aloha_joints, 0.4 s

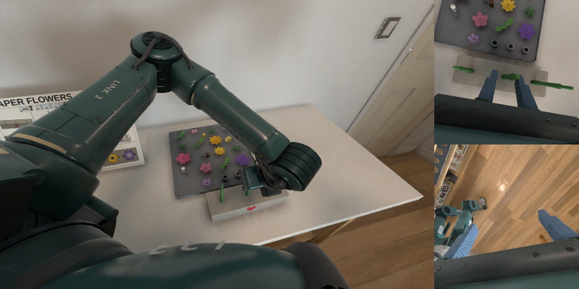R joints 121 1 82 107 58 87 70, 230 -542 1149, 0 0 -100, 0 -100 0, 110. L joints 100 13 -110 118 -107 94 145, 387 66 962, 38 32 -87, 64 -77 0, 32. Torso joints 424. Base. Head 26 44. Camera 103 36 1356, 65 31 -70, 44 -90 0
[1.743, 0.223, -1.914, 2.053, -1.861, 1.645, 2.538, 0.29, 2.110, 0.014, 1.434, 1.875, 1.020, 1.522, 1.228, 1.00, 0.424, 0.000, 0.000, 0.000, 0.453, 0.770]

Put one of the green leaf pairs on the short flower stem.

[1.908, 0.396, -1.770, 2.244, -1.801, 1.608, 2.147, 0.66, 2.110, 0.012, 1.433, 1.876, 1.020, 1.522, 1.228, 1.00, 0.424, 0.000, 0.000, 0.000, 0.451, 0.769]
